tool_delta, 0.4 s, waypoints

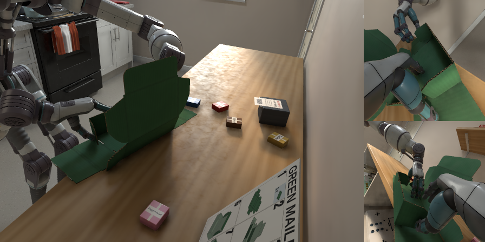R -237 495 730, 49 84 23, 76 -54 35, 66, tips 22 14 153, 30 100 155, 6 100 155. L -62 544 878, 16 98 -14, 55 3 84, 116, tips 23 11 151, 30 -121 156, 6 -130 155. Base. Camera 1416, 4 52 85, 100 -7 0

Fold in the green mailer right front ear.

R514531520504508486498t500502500i500501500m500500500 L502501507500500500485t503498501i500506501m500500500 B500500500
